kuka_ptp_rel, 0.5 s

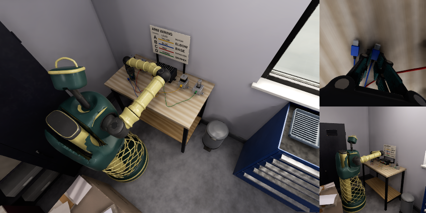R joints 101 9 78 98 100 79 -150, 648 198 22, 0 0 -100, 83 -55 0, 17. Torso joints 552. Base. Camera -109 -789 1201, 42 37 -83, 56 -82 -8

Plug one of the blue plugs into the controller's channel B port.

PTP_REL {A1 4.79, A2 5.28, A3 1.82, A4 2.58, A5 4.50, A6 3.21, A7 7.51}
GRIP(0.0)
